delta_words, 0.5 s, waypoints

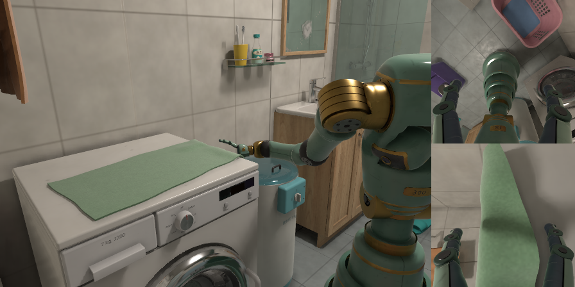R 13 378 1075, -100 6 2, 7 100 7, 83, tips 0 -50 96, 0 49 97. L 416 182 324, 0 100 0, -100 0 7, 83, tips 0 50 96, 0 -49 97. Camera 1204, -1 30 95, 100 3 0

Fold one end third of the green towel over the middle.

R left 16 up 10 near 16 tipaway 0t500501500i500500500 L left 1
